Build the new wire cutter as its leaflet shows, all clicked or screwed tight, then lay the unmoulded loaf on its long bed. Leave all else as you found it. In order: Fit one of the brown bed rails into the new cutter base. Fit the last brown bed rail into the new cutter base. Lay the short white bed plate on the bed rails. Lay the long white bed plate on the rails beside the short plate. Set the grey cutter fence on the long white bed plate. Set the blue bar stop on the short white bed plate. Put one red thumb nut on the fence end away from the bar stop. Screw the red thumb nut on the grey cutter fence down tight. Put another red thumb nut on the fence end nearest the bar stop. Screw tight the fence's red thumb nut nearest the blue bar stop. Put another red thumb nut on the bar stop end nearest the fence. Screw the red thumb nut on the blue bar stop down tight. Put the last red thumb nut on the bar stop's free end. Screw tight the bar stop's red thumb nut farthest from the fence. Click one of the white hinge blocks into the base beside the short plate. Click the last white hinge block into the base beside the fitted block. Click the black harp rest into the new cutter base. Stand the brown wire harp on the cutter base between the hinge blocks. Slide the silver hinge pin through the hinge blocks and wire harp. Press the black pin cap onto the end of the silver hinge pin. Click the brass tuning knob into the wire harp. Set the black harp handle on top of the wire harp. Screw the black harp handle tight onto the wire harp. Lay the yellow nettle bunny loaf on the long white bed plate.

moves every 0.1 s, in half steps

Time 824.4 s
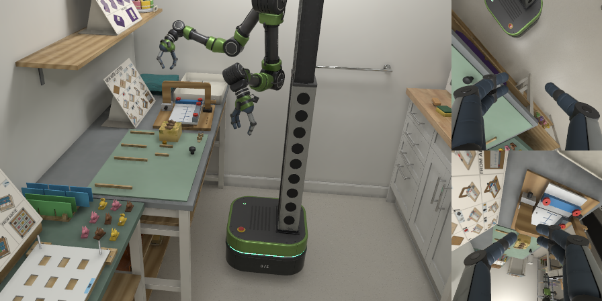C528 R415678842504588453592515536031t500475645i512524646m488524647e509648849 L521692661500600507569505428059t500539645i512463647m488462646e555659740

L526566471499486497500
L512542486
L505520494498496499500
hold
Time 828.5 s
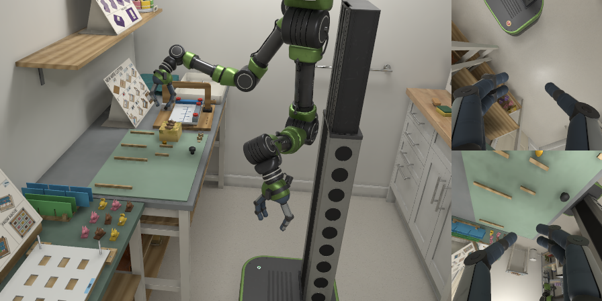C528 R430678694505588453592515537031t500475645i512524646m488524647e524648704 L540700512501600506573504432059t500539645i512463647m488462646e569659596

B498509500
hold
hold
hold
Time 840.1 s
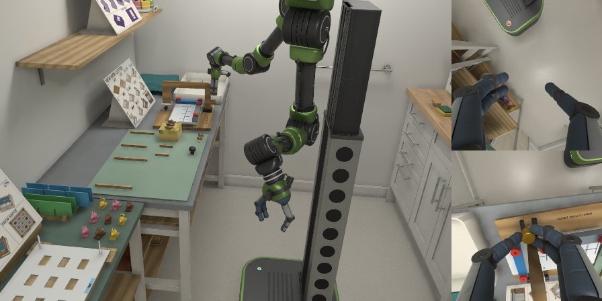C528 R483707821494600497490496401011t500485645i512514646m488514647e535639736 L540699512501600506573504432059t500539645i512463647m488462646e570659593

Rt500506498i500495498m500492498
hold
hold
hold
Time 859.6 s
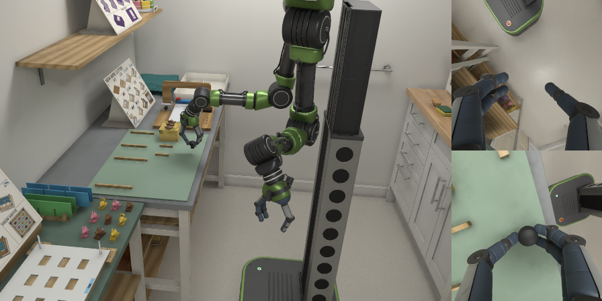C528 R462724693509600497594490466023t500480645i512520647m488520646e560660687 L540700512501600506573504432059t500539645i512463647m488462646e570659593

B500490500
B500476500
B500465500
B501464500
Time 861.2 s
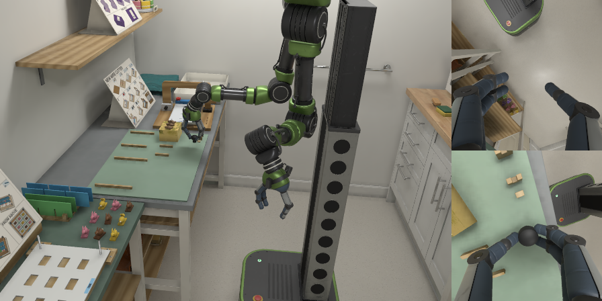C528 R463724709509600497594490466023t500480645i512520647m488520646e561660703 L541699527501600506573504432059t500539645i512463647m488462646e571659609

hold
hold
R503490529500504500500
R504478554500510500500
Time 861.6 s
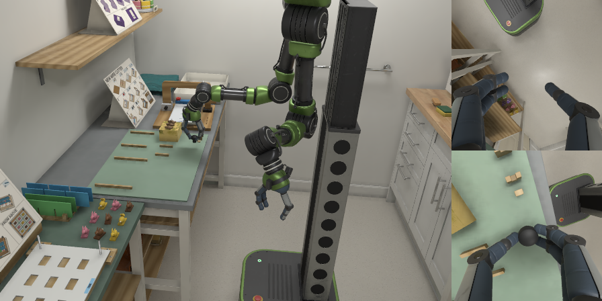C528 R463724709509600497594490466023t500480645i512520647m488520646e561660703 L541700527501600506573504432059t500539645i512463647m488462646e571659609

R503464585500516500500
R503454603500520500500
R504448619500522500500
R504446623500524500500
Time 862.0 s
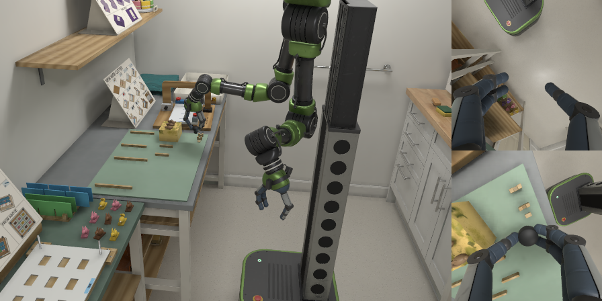C528 R463717725509600495590490456023t500480645i512520647m488520646e559660705 L541700527501600506573504432059t500539645i512463647m488462646e571659609

R505446629500524500500
R506446627501524498500
R506446627503524499500
R504446626503524499500
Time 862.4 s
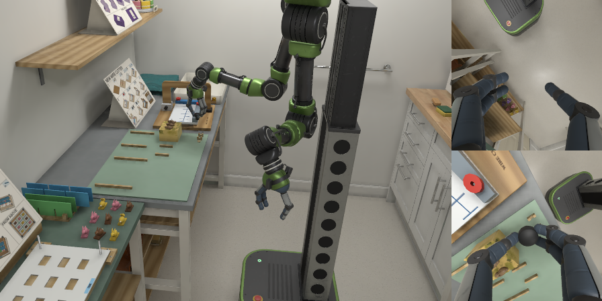C528 R464708746508599494582490444023t500480645i512520647m488520646e555659709 L541700527501600506573504432059t500539645i512463647m488462646e571659609

R504444626502524501500
R504444626500524500500
R506446627500522500500
R506446627501522498500
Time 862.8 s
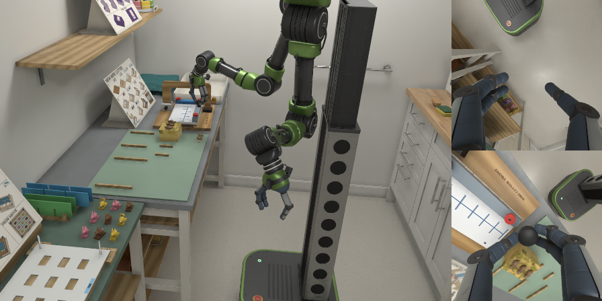C528 R465699767507599493574490433023t500480645i512520647m488520646e547657717 L541700527501600506573504432059t500539645i512463647m488462646e571659609

R504446626503524499500
R504444626503524499500
R504444626502524501500
R505444624500524500500
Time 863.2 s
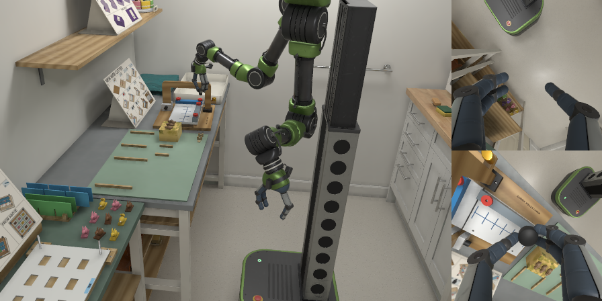C528 R465690789506599492564490424023t500480645i512520647m488520646e539652728 L541699527501600506573504432059t500539645i512463647m488462646e571659609

R505444624500524500500
R505444624503524499500
R505448615503522499500
R504454601502518501500
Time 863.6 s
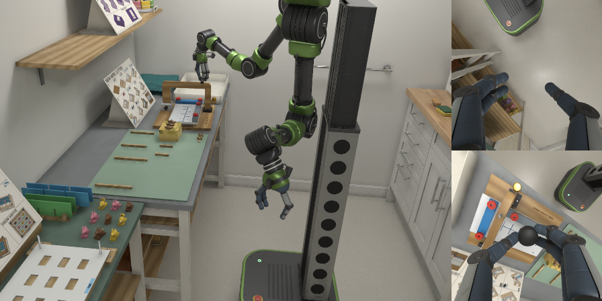C528 R466682810506599492553490416023t500480645i512520647m488520646e532644741 L541699527501600506573504432059t500539645i512463647m488462646e571659609

R505464577502514501500
R504474554502510501500
R503484529
hold
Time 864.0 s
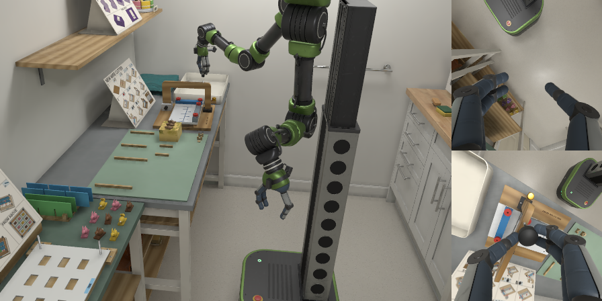C528 R467677821505600491547490412023t500480645i512520647m488520646e529638748 L541699527501600506573504432059t500539645i512463647m488462646e571659609

hold
hold
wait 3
R503496495
hold
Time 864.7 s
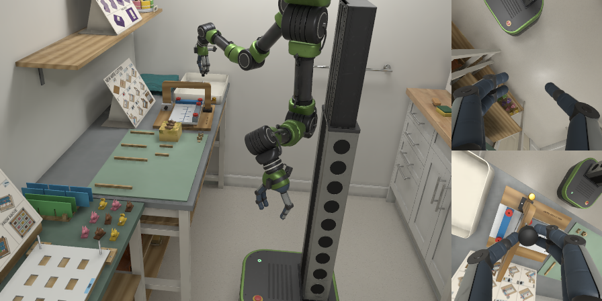C528 R467677821505600492547490412023t500480645i512520647m488520646e529638748 L541699527501600506573504432059t500539645i512463647m488462646e571659609

R503496495
hold
R502498496
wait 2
R502514496498502499500
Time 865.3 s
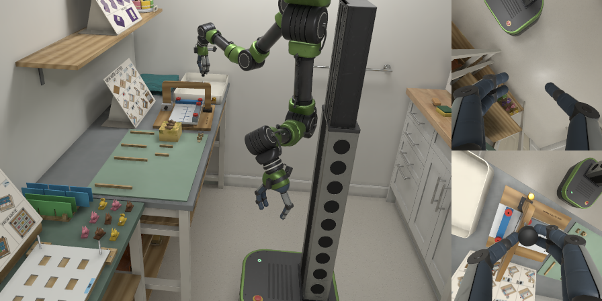C528 R467677821505600492547491412023t500480645i512520647m488520646e529638748 L541699527501600506573504432059t500539645i512463647m488462646e571659609

R502528496
R502532496
R501526498
R503520499
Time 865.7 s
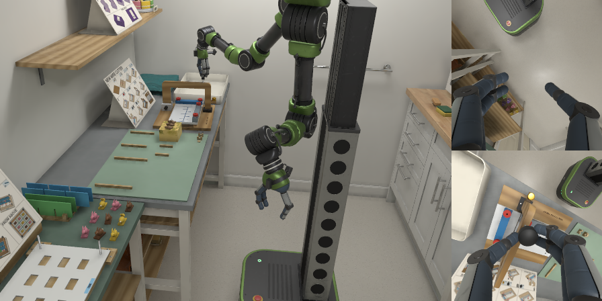C528 R467681821505599491546489412023t500480645i512520647m488520646e530638748 L541699527501600506573504432059t500539645i512463647m488462646e571659609

R504516497
R504516497
R501514498
R501510498
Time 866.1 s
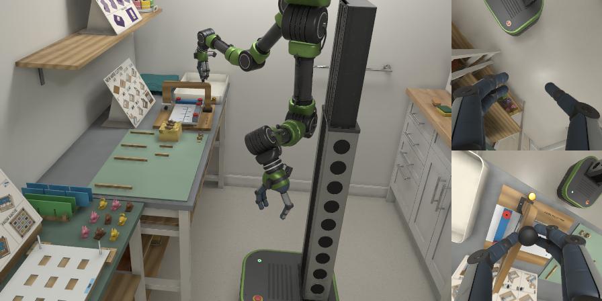C528 R467685821505599491546489412023t500480645i512520647m488520646e530639747 L541699527501600506573504432059t500539645i512463647m488462646e571659609

hold
hold
R504500497500538500500
R505500498500576500500
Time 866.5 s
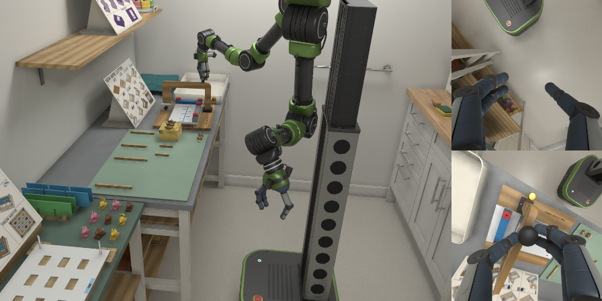C528 R467685821505599491542490410023t500480645i512520646m488520646e530638747 L541699527501600506573504432059t500539645i512463647m488462646e571659609

R507502499500606500500
R507502499501618498500
R507502499501620498500
R507502499501622498500
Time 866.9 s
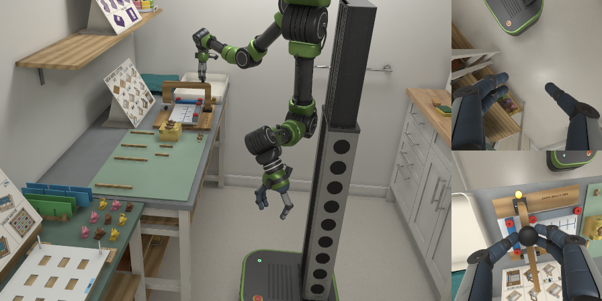C528 R467685821498599489481489402022t500481645i512520646m488520646e525635749 L541700527501600506573504432059t500539645i512463647m488462646e571659609

R507502499501622498500
R506502497501622498500
R506502497499622497500
R505502494499622497500
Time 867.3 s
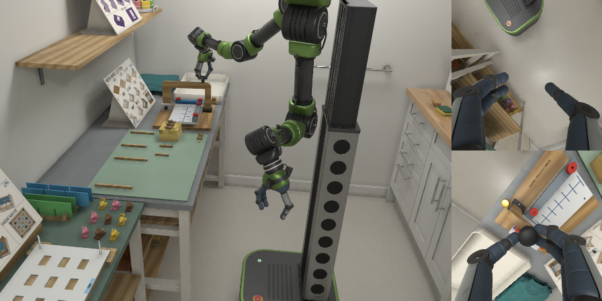C528 R468685821492599493422489438022t500481645i512520646m488520646e520628753 L541699527501600506573504432059t500539645i512463647m488462646e571659609

R505502494499622497500
R505502494499614497500t500509497i500491497m500492497
R505502496499582497500t500503499i500497499m500497499
Rt500499500i500501500m500501500
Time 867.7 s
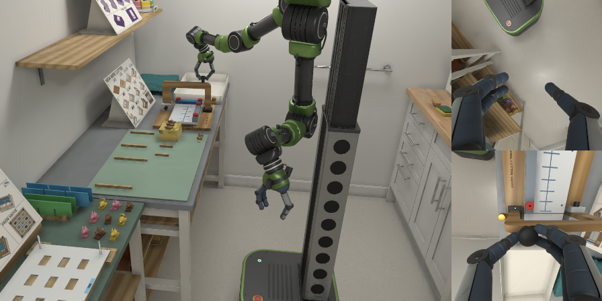C528 R468685820490599499401490496023t500480645i512520646m488520646e516618759 L541699527501600506573504432059t500539645i512463647m488462646e571659609

R505502496498518499500t500498500i500502500m500502500
Rt500497500i500503500m500503500
Rt500496500i500504500m500504500
Rt500495500i500505500m500505500
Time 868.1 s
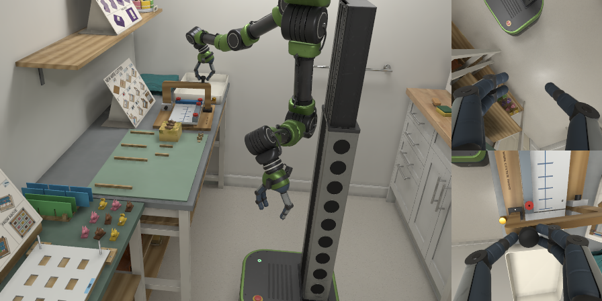C528 R468686820490600499401490504030t500477645i512524646m488523646e516617760 L541699527501600506573504432059t500539645i512463647m488462646e571659609

Rt500496500
Rt500497500i500502500
hold
hold
hold
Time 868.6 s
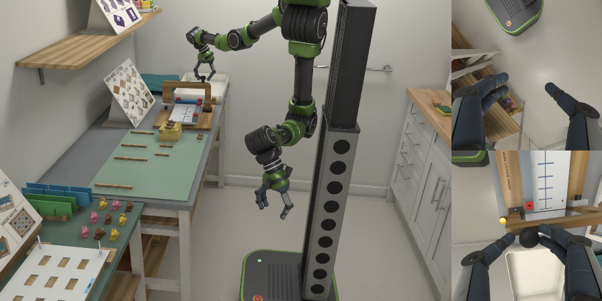C528 R468686820490600499401490504038t500472645i512527647m488527646e516617760 L541699527501600506573504432059t500539645i512463647m488462646e571659609

R497492501502452501500
R496488503504404502500
R497488501504368502500
R501492498504356500500
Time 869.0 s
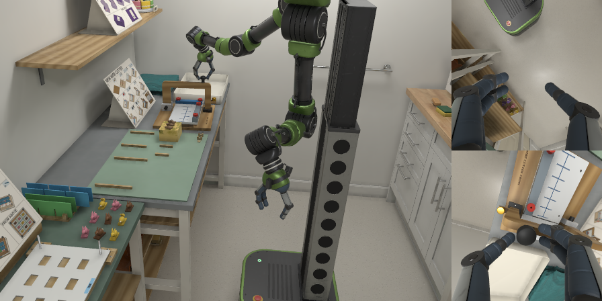C528 R467685821490599495412489454038t500472645i512527647m488527646e518624756 L541699527501600506573504432059t500539645i512463647m488462646e571659609

R503494499503354499500
R503496499504352497500
R502496501503354499500
R500498500503354499500
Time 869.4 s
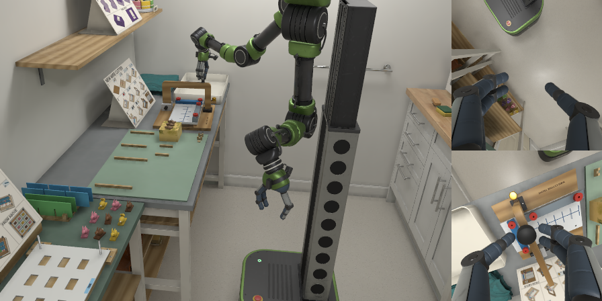C528 R467684821498599490477489403038t500472645i512527647m488527646e524634749 L541699527501600506573504432059t500539645i512463647m488462646e571659609

R500498500502354501500
R501498498504360502500t500503500i500496500m500496500
R502498501504400502500t500504500i500495500m500495500
R502496501504446502500i500495500
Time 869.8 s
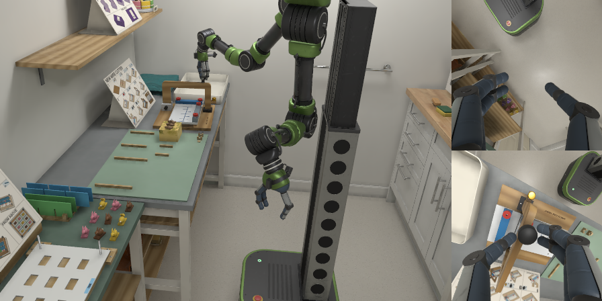C528 R466684821504600491547490412032t500475645i512524647m488524646e530639747 L541699527501600506573504432059t500539645i512463647m488462646e571659609

Rt500504500i500495500m500495500
Rt500504500i500495500m500495500
Rt500504500i500495500m500495500
Rt500501500i500500499m500495500
Rt500501500i500498500m500499500
Rt500506498i500494498m500496498
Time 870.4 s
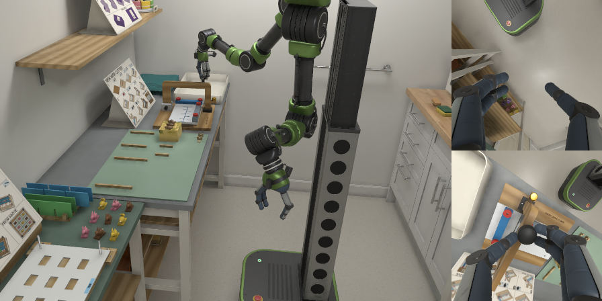C528 R467684821504600492551491414024t500478645i512520647m488519647e531639747 L541699527501600506573504432059t500539645i512463647m488462646e571659609

Rt500509497i500492498m500494498
R501498498500506500500m500494498
R504498497500534500500t500509497i500492498m500494498
R504498497500566500500
R504498497500590500500
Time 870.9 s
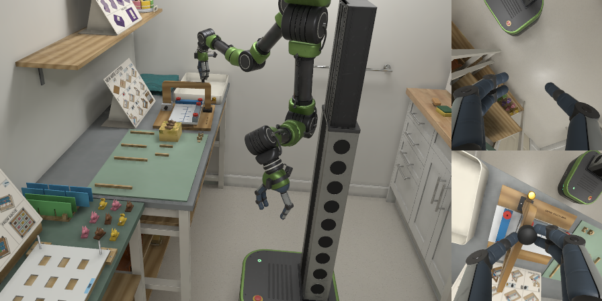C528 R467684821503600491536490407023t500479645i512520647m488518646e530639747 L541699527501600506573504432059t500539645i512463647m488462646e571659609

R505498498500600500500
R505498498500604500500
R504498500500606500500
R504498500500606500500
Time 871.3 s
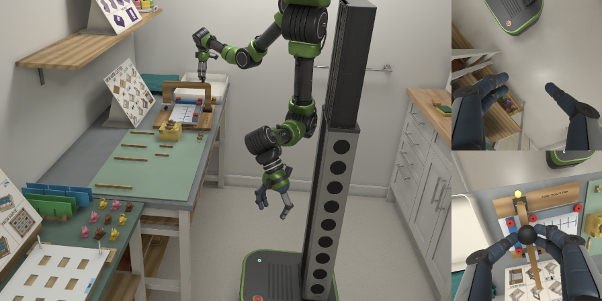C528 R467684821497599490478490403023t500479645i512520647m488519646e526635748 L541699527501600506573504432059t500539645i512463647m488462646e571659609

R504498497501606498500
R504498497501604498500
R505500496500604500500
R504500497500604500500m500493498
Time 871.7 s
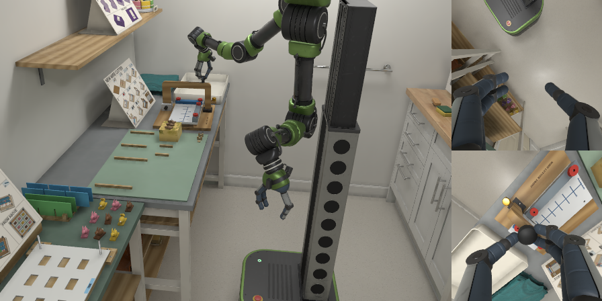C528 R467684821492599493427490433023t500479645i512520647m488519646e520629752 L541699527501600506573504432059t500539645i512463647m488462646e571659609

R504498497500606500500i500491497
R502498496500606500500t500510497i500490497m500492497
R502500496500600500500t500508498i500492498m500493498
R502500496500570500500t500503499i500498499m500498499
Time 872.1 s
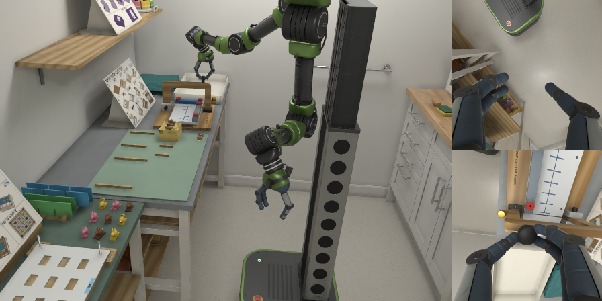C528 R467684821490599499401490487022t500479645i512519647m488518646e517620757 L541699527501600506573504432059t500539645i512463647m488462646e571659609

Rt500499500i500501500m500501500
R504500497500514500500t500498500i500503500m500503500
Rt500497500i500504500m500504500
Rt500496500i500504500m500504500
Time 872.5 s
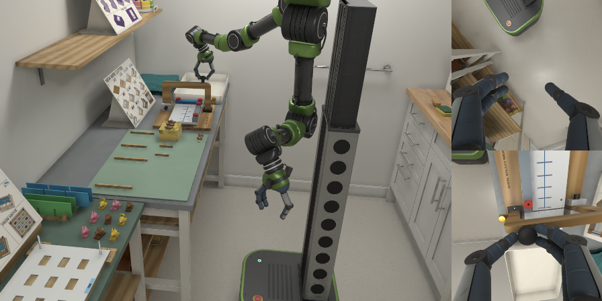C528 R467685820490600501401490503028t500477645i512522647m488521646e516618759 L541699527501600506573504432059t500539645i512463647m488462646e571659609

Rt500495500i500505500m500506500
hold
hold
R502496496t500499501
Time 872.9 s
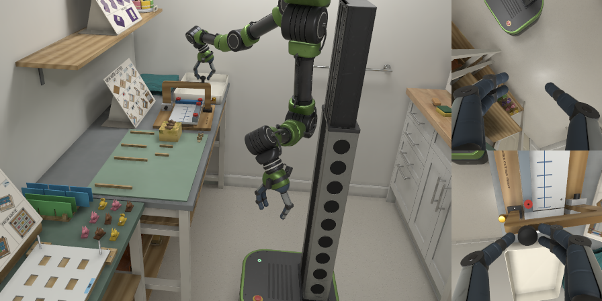C528 R467685820490599501401490504038t500472645i512527647m488527646e516618759 L541699527501600506573504432059t500539645i512463647m488462646e571659609

R502496496500492500500
R501496498500452500500
R500496500500406500500
R502496501500372500500
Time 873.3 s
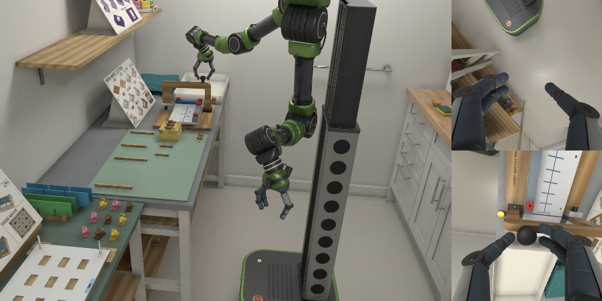C528 R467685821490599497405489472038t500472646i512527647m488527646e517621757 L541699527501600506573504432059t500539645i512463647m488462646e571659609

R502496501503360499500
R503496499503354499500
R503496499503354499500
R501496498503352499500
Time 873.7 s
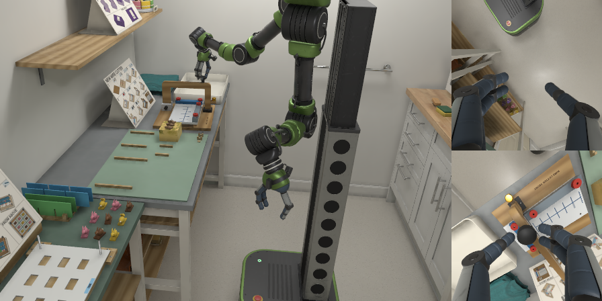C528 R467684821495599490457489410038t500472646i512527647m488527646e523632750 L541699527501600506573504432059t500539645i512463647m488462646e571659609

R500498500503354499500
R500498500503354499500
R500498500504362500500t500505500i500496500m500496500
R502496501504400502500t500506500i500495500
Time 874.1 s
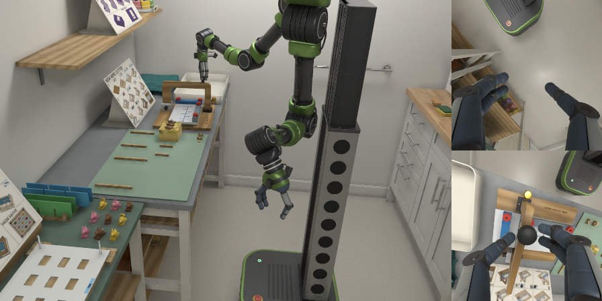C528 R467684821504599491537490408034t500474646i512526647m488525646e529638747 L541699527501600506573504432059t500539645i512463647m488462646e571659609

Rt500506500i500495500m500496500
R503498499502480501500t500506500i500495500m500496500
Rt500506500i500495500m500496500
Rt500503500i500495500m500496500
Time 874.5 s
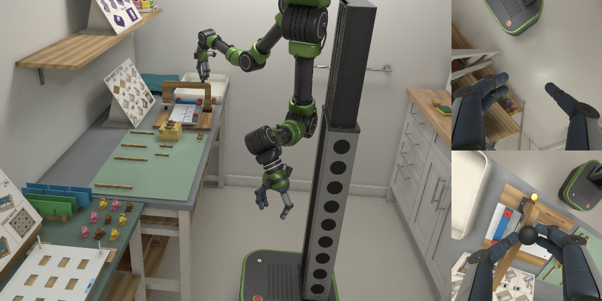C528 R466684821505600492551491414025t500480646i512521647m488521647e531639747 L541699527501600506573504432059t500539645i512463647m488462646e571659609

Rt500503499i500498499m500499500
Rt500508497i500494498m500495499
Rt500513495i500491497m500492498
Rt500514495i500489497m500491497
R503498499500506500500m500490497
R504498497500534500500i500488496
R505498498499566502500
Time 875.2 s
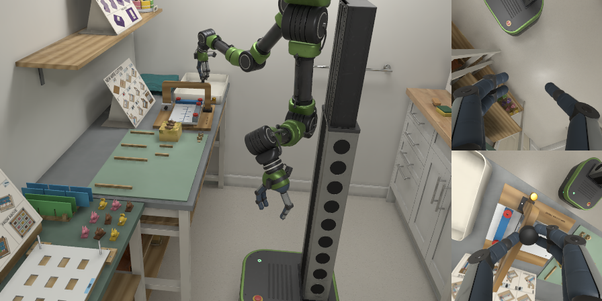C528 R467684821504600492546491412022t500481645i512521647m488521646e530639747 L541699527501600506573504432059t500539645i512463647m488462646e571659609

R505498498499590502500
R505498498500600500500
R504498497500604500500
R504498497500606500500
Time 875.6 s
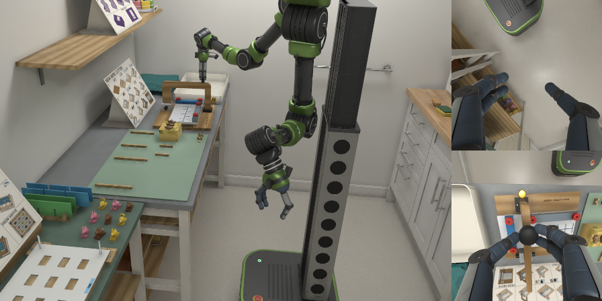C528 R467684821499600490494490401022t500481645i512520647m488521646e527637747 L541699527501600506573504432059t500539645i512463647m488462646e571659609

R503498499500606500500
R503498499500604500500
R504498497500604500500
R502498496500604500500
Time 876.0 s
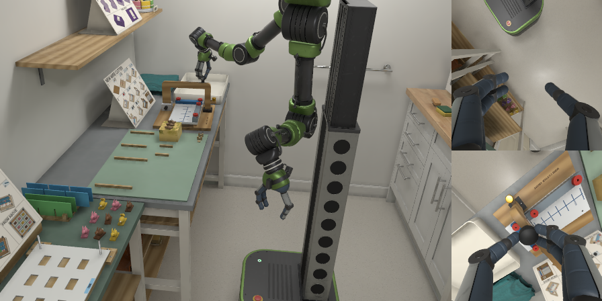C528 R467684821493599493438490422022t500481645i512520647m488521646e522631751 L541699527501600506573504432059t500539645i512463647m488462646e571659609

R502498496500606500500
R502498496500606500500
R503500495498606499500
R503500495498600499500t500510497i500492498m500492498
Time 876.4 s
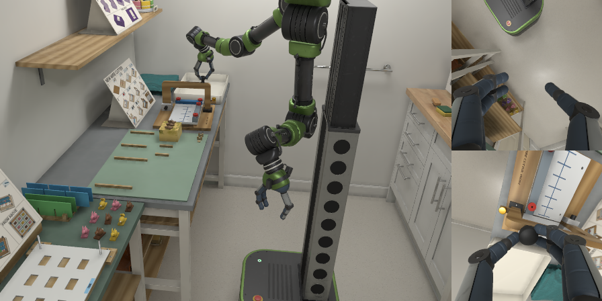C528 R468685821490599498404490472022t500481645i512520646m488521646e518623756 L541699527501600506573504432059t500539645i512463647m488462646e571659609

R502500496498570499500t500503499i500497499m500497499
R502498496500538500500t500499500i500501500m500501500
Rt500498500i500502500m500502500
R501498498499504502500t500497500i500504500m500503500
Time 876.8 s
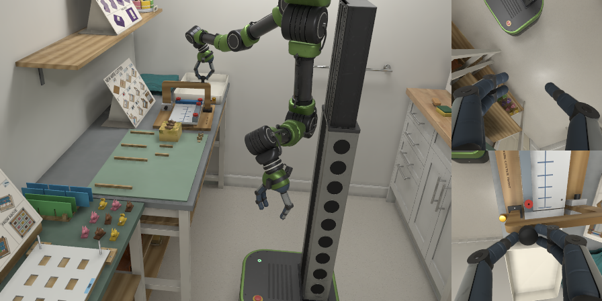C528 R468684820491600501400491503026t500479646i512522647m488522647e516618759 L541699527501600506573504432059t500539645i512463647m488462646e571659609

Rt500496500i500505500m500504500
R501498498t500493500i500505500m500505500
Ri500503500m500503500
Rt500497500
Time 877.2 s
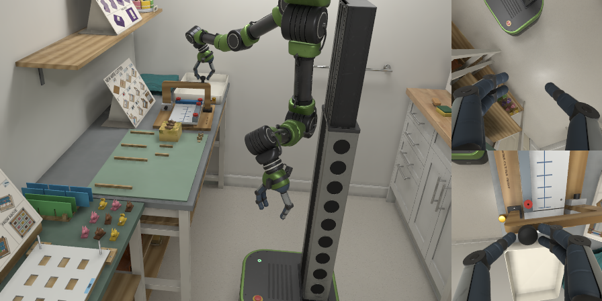C528 R467685820490600501401490503037t500473646i512527647m488527647e516618759 L541699527501600506573504432059t500539645i512463647m488462646e571659609

hold
hold
hold
R502498496500452500500
R501498498500406500500
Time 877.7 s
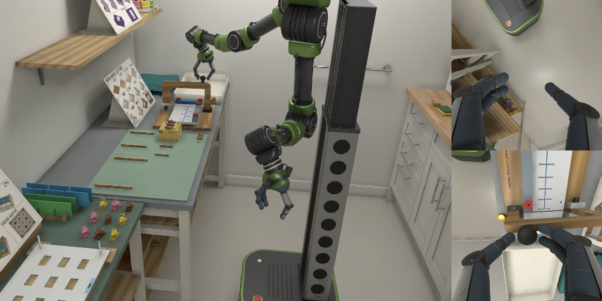C528 R467685821490599499401489490038t500472646i512527647m488527647e516619759 L541699527501600506573504432059t500539645i512463647m488462646e571659609

R501498498501370498500
R501496498501358498500
R501496498503354499500
R503496499503352499500
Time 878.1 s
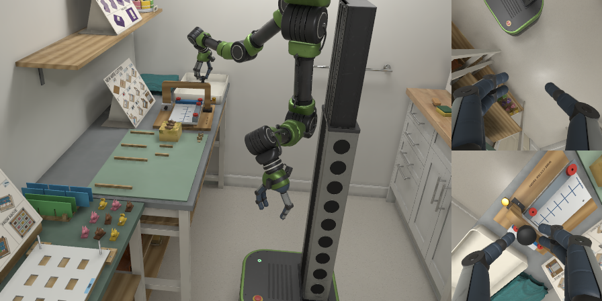C528 R467685820493599492439489421038t500472646i512527647m488527647e521629752 L541699527501600506573504432059t500539645i512463647m488462646e571659609

R503498499503352499500
R503498499503354499500
R500498500502354501500
R500496500502362501500t500505500i500496500m500496500
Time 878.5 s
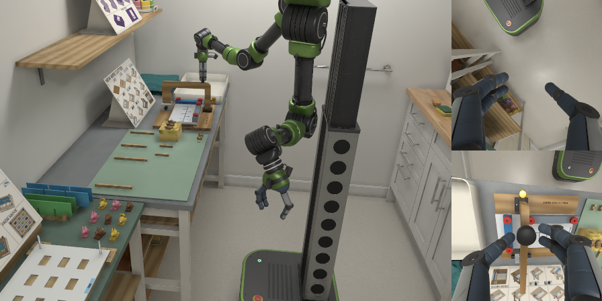C528 R466685820502599489519489402038t500472646i512527647m488527647e528637747 L541699527501600506573504432059t500539645i512463647m488462646e571659609

R500496500504400502500i500495500m500495500
R500496500504446502500t500505500i500495500m500495500
Rt500505500i500495500m500495500
R503498499t500505500i500495500m500495500
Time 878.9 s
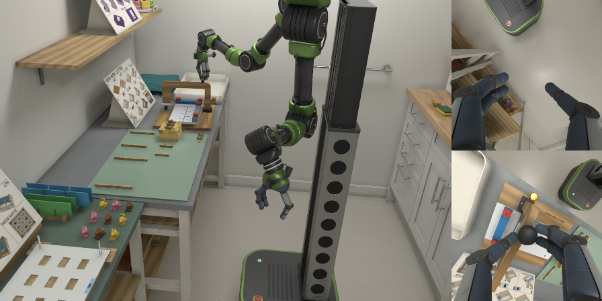C528 R466685821505600492550491414026t500478646i512522647m488521647e530639747 L541699527501600506573504432059t500539645i512463647m488462646e571659609

Rt500503500i500495500m500495500
Ri500499499m500499499
Rt500507497i500495498m500496498
Rt500512495i500492497m500493497
Rt500514495i500489497m500490497
R504498497500506500500
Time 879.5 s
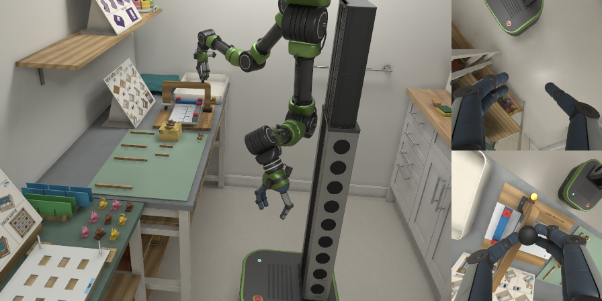C528 R466685821505600492550491414023t500480645i512521647m488520646e531639747 L541699527501600506573504432059t500539645i512463647m488462646e571659609

R504496497500534500500
R505498498500566500500
R505498498500590500500
R505498498500600500500
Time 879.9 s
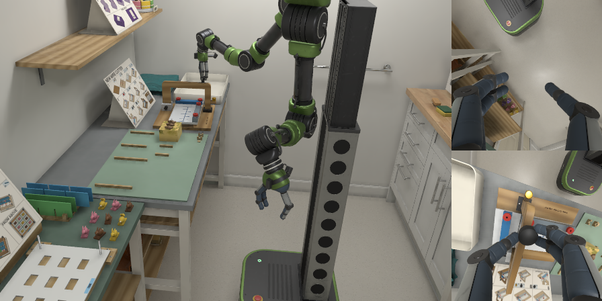C528 R467685821502600490523490403022t500480645i512520647m488519646e529638747 L541699527501600506573504432059t500539645i512463647m488462646e571659609

R504498497500604500500
R504498500500604500500
R505498498501606498500
R504498497501606498500
